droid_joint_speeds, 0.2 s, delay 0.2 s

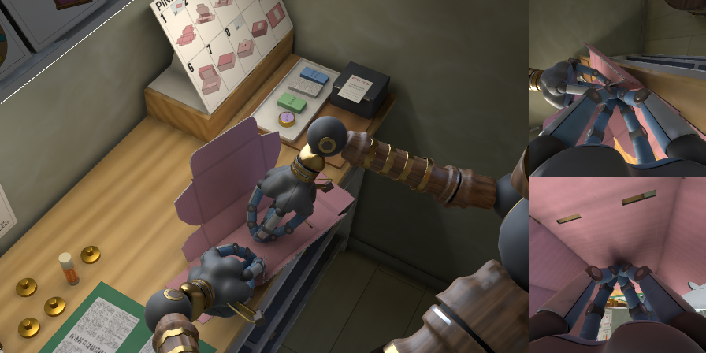R joints -51 -1 31 108 20 -83 -84, 571 33 824, 25 44 -86, -32 88 36, 0, tips 0 -6 179, 9 3 180, -2 10 181, -11 1 179. L joints 70 60 -120 94 122 -48 -49, 532 135 857, -7 -84 -53, -68 43 -60, 0, tips 0 9 180, 9 -1 180, 1 -11 180, -9 -1 180. Torso joints 458. Base. Camera 171 737 1983, 32 -56 -77, -85 -53 4

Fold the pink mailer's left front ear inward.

[0.00, 0.00, 0.00, 0.00, 0.00, 0.00, 0.00, 1.00, 0.000, 0.000, 0.000, 0.000, 0.000, 0.000, 0.000, 0.000, 0.000, 0.000, 0.000, 0.000, -0.05, -0.03, 0.11, -0.18, 0.05, -0.14, -0.08, 1.00, 0.000, 0.000, 0.000, 0.000, 0.000, 0.000, 0.000, 0.000, 0.000, 0.000, 0.000, 0.000, 0.000, 0.000, 0.000, 0.00]
